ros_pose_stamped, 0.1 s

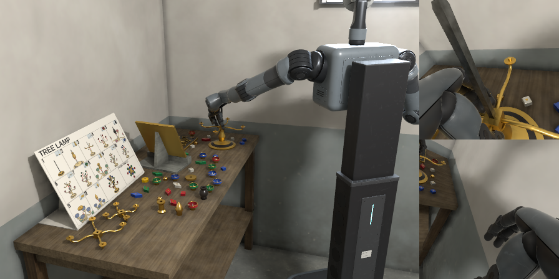R 519 -171 251, 12 11 -99, 93 33 15, 59, tips 17 9 123, 27 84 125, 6 84 124, -13 40 66. L 730 372 122, 2 -35 -94, -99 -11 2, 39, tips 16 -19 123, 26 -74 124, 6 -74 124, -13 -42 58. Base. Camera -1346 934 810, 92 -22 -34, -24 -97 -2
right_pose: {position: {x: 0.5190, y: -0.1707, z: 0.2508}, orientation: {x: 0.572, y: 0.816, z: 0.081, w: 0.017}}
right_gripper: {position: 0.0587}
right_thumb: {thumb_x: 0.0172, thumb_y: 0.0088, thumb_z: 0.1234}
right_index: {index_x: 0.0269, index_y: 0.0840, index_z: 0.1247}
right_middle: {middle_x: 0.0056, middle_y: 0.0842, middle_z: 0.1244}
right_ring: {ring_x: -0.0131, ring_y: 0.0400, ring_z: 0.0663}
left_pose: {position: {x: 0.7296, y: 0.3723, z: 0.1221}, orientation: {x: 0.735, y: -0.654, z: 0.126, w: 0.126}}
left_gripper: {position: 0.0388}
left_thumb: {thumb_x: 0.0165, thumb_y: -0.0190, thumb_z: 0.1232}
left_index: {index_x: 0.0260, index_y: -0.0743, index_z: 0.1244}
left_middle: {middle_x: 0.0056, middle_y: -0.0743, middle_z: 0.1245}
left_ring: {ring_x: -0.0134, ring_y: -0.0416, ring_z: 0.0583}
base: {forward: 0.0000, left: 0.0000, turn_left: 0.000}

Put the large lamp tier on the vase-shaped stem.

right_pose: {position: {x: 0.5191, y: -0.1706, z: 0.2507}, orientation: {x: 0.572, y: 0.816, z: 0.081, w: 0.016}}
right_gripper: {position: 0.0586}
right_thumb: {thumb_x: 0.0172, thumb_y: 0.0087, thumb_z: 0.1233}
right_index: {index_x: 0.0270, index_y: 0.0841, index_z: 0.1247}
right_middle: {middle_x: 0.0056, middle_y: 0.0847, middle_z: 0.1243}
right_ring: {ring_x: -0.0133, ring_y: 0.0407, ring_z: 0.0656}
left_pose: {position: {x: 0.7297, y: 0.3725, z: 0.1221}, orientation: {x: 0.735, y: -0.654, z: 0.126, w: 0.126}}
left_gripper: {position: 0.0567}
left_thumb: {thumb_x: 0.0172, thumb_y: -0.0106, thumb_z: 0.1231}
left_index: {index_x: 0.0270, index_y: -0.0833, index_z: 0.1244}
left_middle: {middle_x: 0.0056, middle_y: -0.0833, middle_z: 0.1245}
left_ring: {ring_x: -0.0135, ring_y: -0.0403, ring_z: 0.0636}
base: {forward: 0.0001, left: 0.0000, turn_left: 0.000}
